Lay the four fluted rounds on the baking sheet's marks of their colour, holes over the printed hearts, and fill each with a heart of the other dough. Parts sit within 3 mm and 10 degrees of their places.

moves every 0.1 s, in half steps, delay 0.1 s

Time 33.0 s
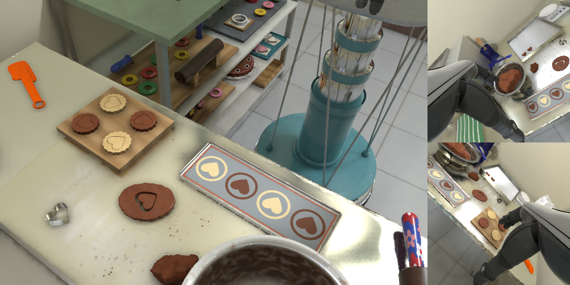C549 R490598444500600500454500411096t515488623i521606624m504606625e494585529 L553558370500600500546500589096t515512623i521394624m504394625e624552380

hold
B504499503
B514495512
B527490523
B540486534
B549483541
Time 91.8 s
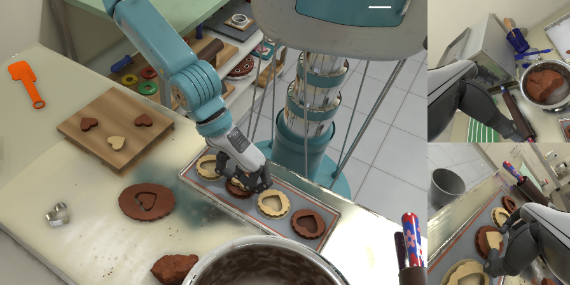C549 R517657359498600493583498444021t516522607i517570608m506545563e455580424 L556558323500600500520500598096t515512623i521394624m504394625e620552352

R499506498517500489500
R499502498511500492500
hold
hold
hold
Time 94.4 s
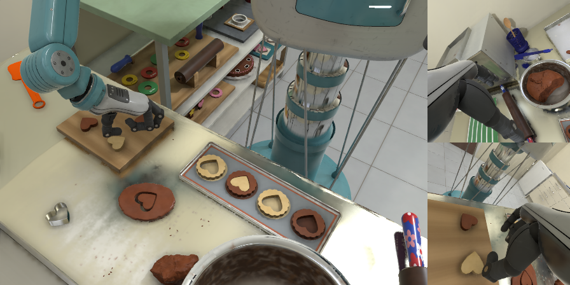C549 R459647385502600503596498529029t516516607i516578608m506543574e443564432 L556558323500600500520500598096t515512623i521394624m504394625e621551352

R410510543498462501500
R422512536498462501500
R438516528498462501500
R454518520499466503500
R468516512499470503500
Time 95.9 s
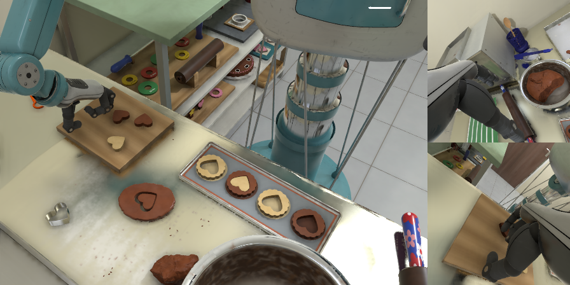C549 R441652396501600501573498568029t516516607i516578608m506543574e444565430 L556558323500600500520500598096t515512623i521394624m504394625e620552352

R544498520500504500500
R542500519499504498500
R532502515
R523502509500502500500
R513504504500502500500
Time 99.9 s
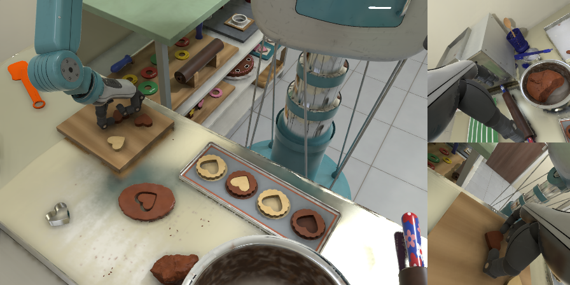C549 R454656401501600501577499564021t516521606i517571607m506543571e443565436 L556558323500600500520500598096t515512623i521394624m504394625e620552352

R500478500500502500500m500500497
R508476494499508498500m500500497
R519476485499514498500m500500497
R533478476498522496500
R543482471495526496500m500500497
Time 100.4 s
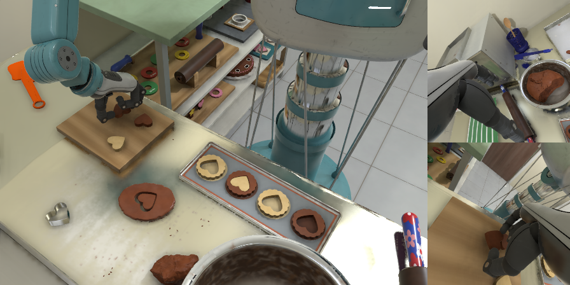C549 R456650399502600500580499560020t517522606i517571607m506543566e441562438 L556558323500600500520500598096t515512623i521394624m504394625e620552352

R556486464495528496500
R562490459496530497500
R564494455496530497500m500501499
R564496455495528498500
R564498455494528497500
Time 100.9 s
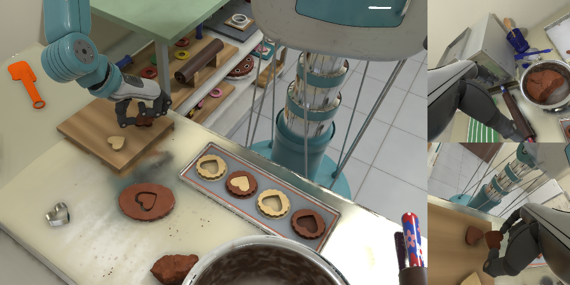C549 R472647388504600496594498535020t517522606i517571607m506544563e442563437 L556558323500600500520500598096t515512623i521394624m504394625e620552352

R565500457494528497500e505508488
R565500457495528498500
R565498457495530498500
R565500457495530498500
R565500457493528499500
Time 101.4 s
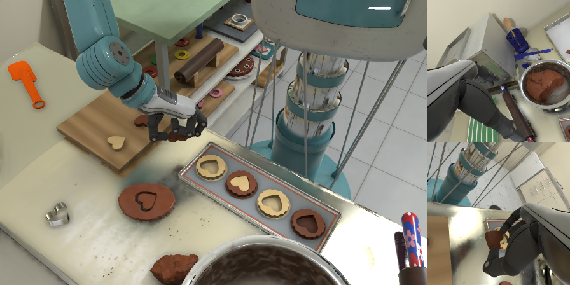C549 R489647376503599490600498509021t517522606i517571607m506544563e444567434 L556558323500600500520500598096t515512623i521394624m504394625e620552352

R565500457493528499500
R565500457493528499500
R565502457496528500500
R565500457496530500500
R565500457494530501500
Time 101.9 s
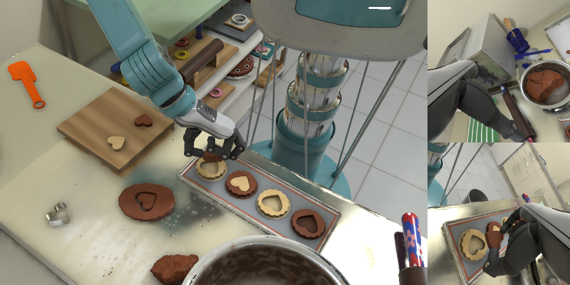C549 R505647365500599485599498486021t517522606i517571607m506544563e447571429 L556558323500600500520500598096t515512623i521394624m504394625e620552352

R564500458494528501500e528520467
R565502457494528501500
R564506458494530501500
R556512464494530501500
R545516470495530503500
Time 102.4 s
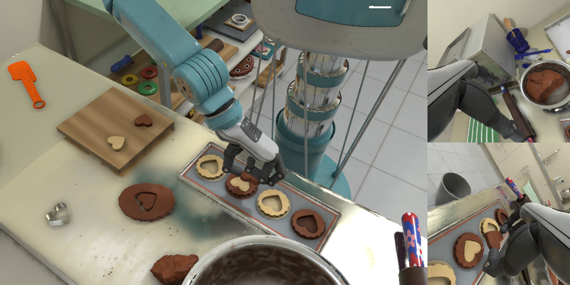C549 R522648354494598481592498460021t517522606i517571607m506544563e456578421 L556558323500600500520500598096t515512623i521394624m504394625e620552352

R531516477495528503500
R521516484496524502500
R513514491496516502500
R509510495498508501500
R504504498498504501500
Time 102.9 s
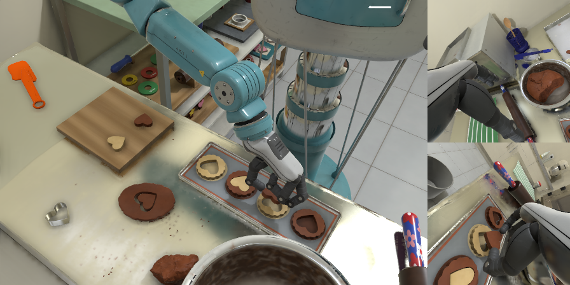C549 R530652348488597479581497441020t517522606i517571608m506544563e466589420 L556558323500600500520500598096t515512623i521394624m504394625e620552352

hold
hold
R500506500495502498500
R498512501491502496500
R499512503492502497500
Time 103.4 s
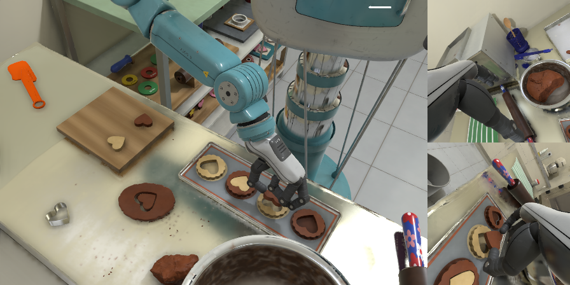C549 R531653348488597477579495439020t517522606i517571608m506544563e467591423 L556558323500600500520500598096t515512623i521394624m504394625e620552352

R498510501
R500510500
R502510499
R503506501503500496500
R502504504506500495500
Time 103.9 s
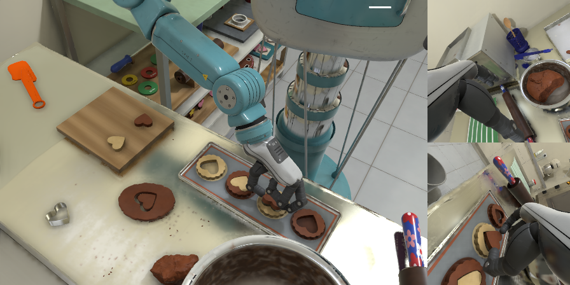C549 R531656348489596475579493439020t517522606i517571608m506544563e468592424 L556558323500600500520500598096t515512623i521394624m504394625e620552352

R499504503510500493500
R500504500513500491500
R501502497517500489500
R501502497517500489500
R499506498519500488500
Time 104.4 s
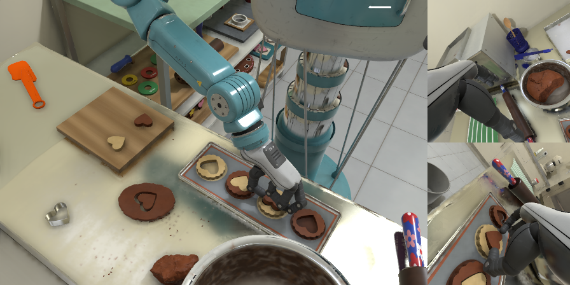C549 R531657348496599484578493438020t517522606i517571608m506544563e467589420 L556558323500600500520500598096t515512623i521394624m504394625e620552352

R497508499520500487500
R499504498517500489500
R499502498511500492500
hold
hold
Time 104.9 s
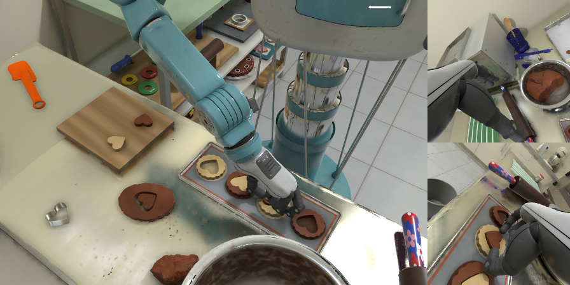C549 R531658348506600499577495437020t517523606i517571608m506544563e467586415 L556558323500600500520500598096t515512623i521394624m504394625e620552352

hold
R500500500t500502500i500496499
R500498500t500499500i500499500
Ri500501500
R500496500t500498500i500502500
R500488500t500497500i500503500
R498480501t499495501i499506500m500499503
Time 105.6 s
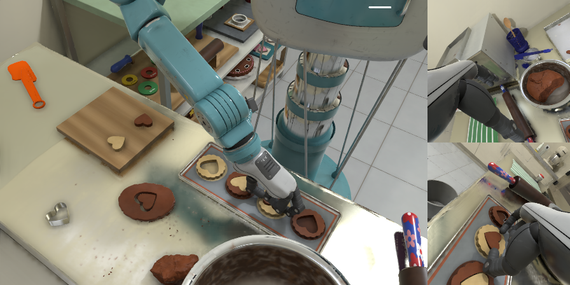C549 R531657348506600499578495437022t517522606i517572608m506544563e467586415 L556558323500600500520500598096t515512623i521394624m504394625e620552352

R489472508500496500500m500500506
R474466520500490500500m500500506
R456470532500484500500m500500506
R442476544501480502500t500499500m500500506
R427482554501478502500
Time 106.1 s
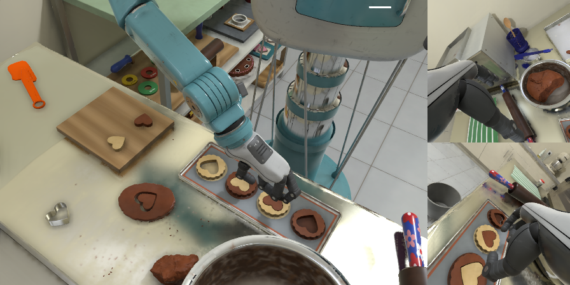C549 R524649354506600499583495444029t516517607i516578608m506544570e457579420 L556558323500600500520500598096t515512623i521394624m504394625e620552352

R417488562500478500500m500500503
R414492565500478500500
R414496565501478502500
R416498564501478502500
R415500562501478502500
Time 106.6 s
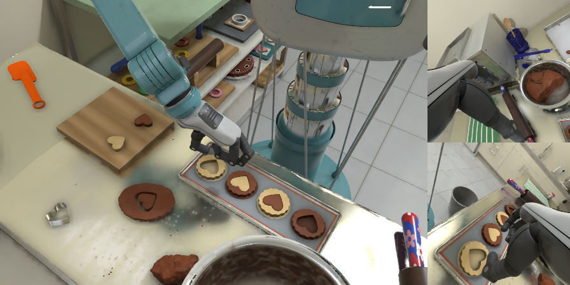C549 R505647369504600500591496460030t516516607i516578608m506544574e447571432 L556558323500600500520500598096t515512623i521394624m504394625e620552352

R414502563501478502500
R414504563501478502500e477462542
R414506563499478503500e481462537
R414508561499478503500
R426512552500480500500
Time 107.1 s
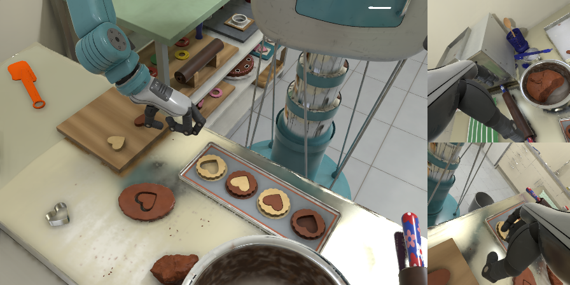C549 R482647385503600500598497479030t516516607i516578608m506544574e440561444 L556558323500600500520500598096t515512623i521394624m504394625e620552352

R442518544500480500500
R456518532499480503500
R469516523499482503500
R482514514501488502500
R490510507501494502500
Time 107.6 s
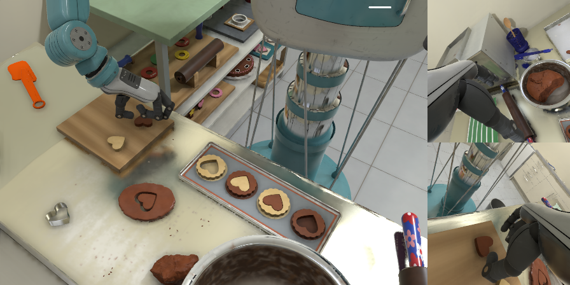C549 R467651396502600500600498496030t516516607i516578608m506544574e439559448 L556558323500600500520500598096t515512623i521394624m504394625e620552352

hold
R499502503500498500500
hold
hold
hold
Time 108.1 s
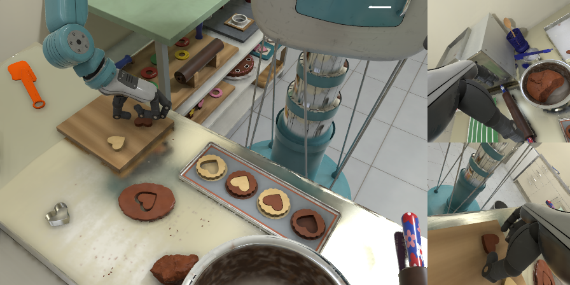C549 R466652397502600500600498500030t516516607i516578608m506544574e439560448 L556558323500600500520500598096t515512623i521394624m504394625e620552352

R502504499
R502508499
R500512500
R500512500
R500510500
R500510500
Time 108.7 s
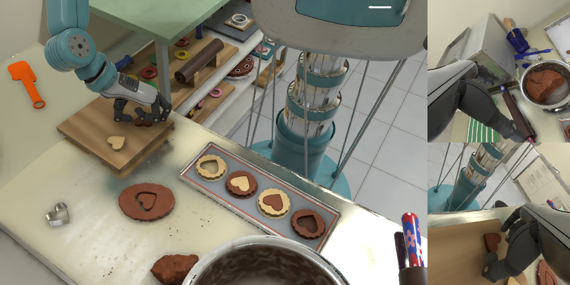C549 R466655397502600500600498500030t516516607i516578608m506544574e440561447 L556558323500600500520500598096t515512623i521394624m504394625e620552352

R500512500
R500512500
R500510500
R500500500
hold
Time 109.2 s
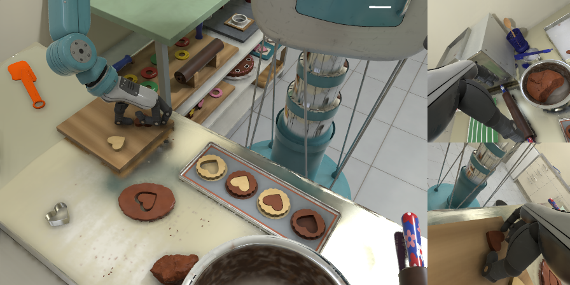C549 R466657397501600500600499500029t516516607i516578608m506544574e441563447 L556558323500600500520500598096t515512623i521394624m504394625e620552352

hold
hold
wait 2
R500498500t500503500i500498500
R500496500t500505500i500496500
R498496501i501495500
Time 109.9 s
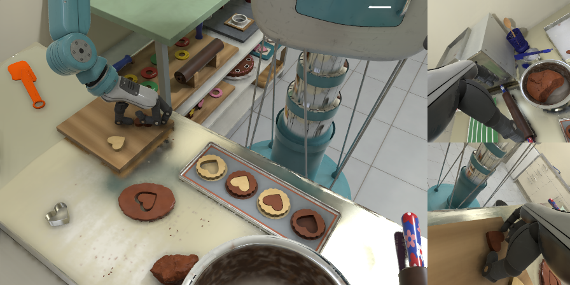C549 R466656397502600500600498500027t516518607i516576608m506544574e440563447 L556558323500600500520500598096t515512623i521394624m504394625e620552352

Rt501505500i501495500
Ri501495500
Ri501495500
Rt500499499i500498499
Rt499501498i500497498m500500498
Rt499504498i500495497m500500497
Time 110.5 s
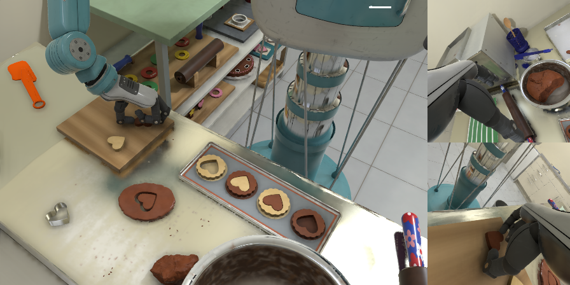C549 R466656397502600500600498500022t517520607i517571608m506544574e440562447 L556558323500600500520500598096t515512623i521394624m504394625e620552352

Rt500505499m500500497
R502494499t501506499i501494499m500500497
R502490499m500500497
R500484500m500500497
R501478497t500506498m500500497
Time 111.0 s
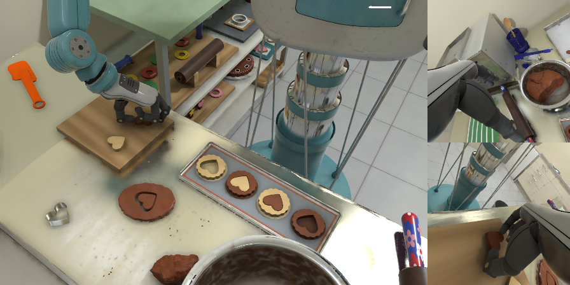C549 R466655397502600500600498500021t517521607i517570608m506544569e440562447 L556558323500600500520500598096t515512623i521394624m504394625e620552352

R509474491498506501500
R518476484496512500500m500500497
R532478474493518499500
R543482466491522500500m500500497
R555486458489524501500
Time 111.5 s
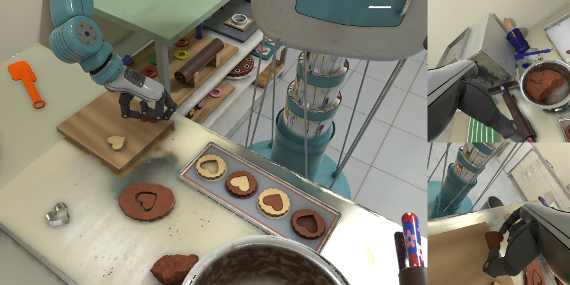C549 R471649393501600496599499490021t517522607i517571608m506544565e439558449 L556558323500600500520500598096t515512623i521394624m504394625e620552352

R563492451489524501500
R566496450490524503500m500501499
R566500450490524503500
R564504450490524503500
R562506450490524503500
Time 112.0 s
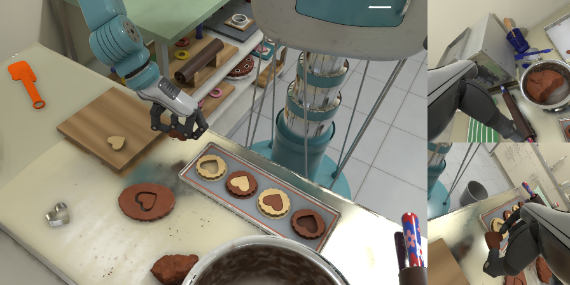C549 R487647380497599488595499468021t517522607i517571608m506545563e440561446 L556558323500600500520500598096t515512623i521394624m504394625e620552352

R555510458490524503500
R547514464488524504500
R534516475491522505500
R525514483493518504500
R514512488495514503500e512522501
